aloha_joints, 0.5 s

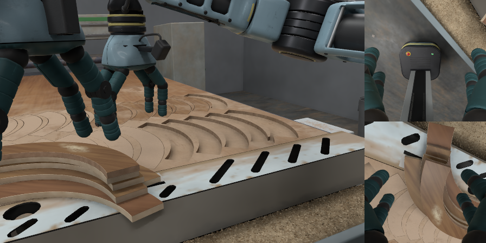R joints 94 47 -75 79 -93 106 142, 548 -294 955, 5 -1 -100, 35 94 1, 90, tips 19 -53 131, 19 53 131, -19 53 131, -19 -53 131. L joints 100 0 -73 66 -88 109 -22, 475 -48 993, 0 0 -100, 0 -100 0, 112, tips 19 66 131, 19 -66 131, -19 -66 131, -19 66 131. Torso joints 571. Camera 280 110 1079, 38 -88 -29, -92 -38 -4
[1.742, -0.003, -1.278, 1.153, -1.529, 1.906, -0.382, 1.00, 0.019, 0.066, 0.131, 0.019, -0.066, 0.131, -0.019, -0.066, 0.131, -0.019, 0.066, 0.131, 1.648, 0.827, -1.314, 1.378, -1.616, 1.851, 2.474, 0.81, 0.019, -0.053, 0.131, 0.019, 0.053, 0.131, -0.019, 0.053, 0.131, -0.019, -0.053, 0.131, 0.571]

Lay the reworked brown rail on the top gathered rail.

[1.742, -0.003, -1.278, 1.153, -1.529, 1.906, -0.382, 1.00, 0.019, 0.066, 0.131, 0.019, -0.066, 0.131, -0.019, -0.066, 0.131, -0.019, 0.066, 0.131, 1.650, 0.841, -1.308, 1.403, -1.600, 1.868, 2.489, 0.81, 0.019, -0.054, 0.131, 0.019, 0.054, 0.130, -0.019, 0.053, 0.131, -0.019, -0.053, 0.131, 0.571]
